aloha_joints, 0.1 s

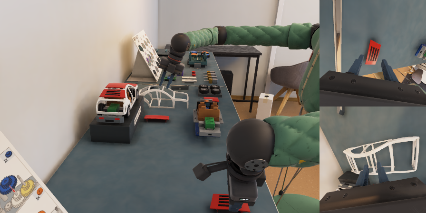R joints 86 18 -86 99 -111 85 -22, 783 136 948, 32 8 -94, -92 -23 -33, 24. L joints 75 112 -86 103 121 -78 -2, 414 783 917, 10 -45 -89, 19 -87 46, 52. Torso joints 608. Camera 418 1312 1336, 29 -88 -38, -95 -32 1
[1.314, 1.954, -1.506, 1.801, 2.104, -1.369, -0.036, 0.47, 1.506, 0.310, -1.507, 1.730, -1.944, 1.491, -0.392, 0.22, 0.608]

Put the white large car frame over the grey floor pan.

[1.314, 1.954, -1.506, 1.801, 2.104, -1.369, -0.036, 0.47, 1.505, 0.310, -1.508, 1.728, -1.945, 1.490, -0.394, 0.22, 0.608]
